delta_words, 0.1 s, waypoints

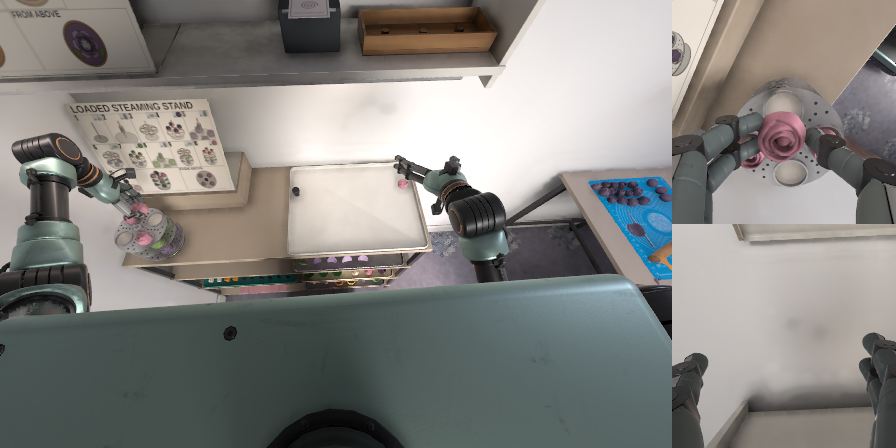R 237 459 403, -7 42 90, -100 0 -7, 126, tips 0 -75 146, 12 74 147, -12 74 147. L -603 595 341, 0 100 0, 54 0 -84, 34, tips 0 25 145, 12 -25 146, -12 -26 146. Base. Camera 1658, 0 90 44, 100 0 0

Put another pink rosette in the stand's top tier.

R down 1 away 1 tipaway 0t500500500i500500500m500500500 L down 2 tipaway 0 close 14t500490497i500507498m500508498 B500500500
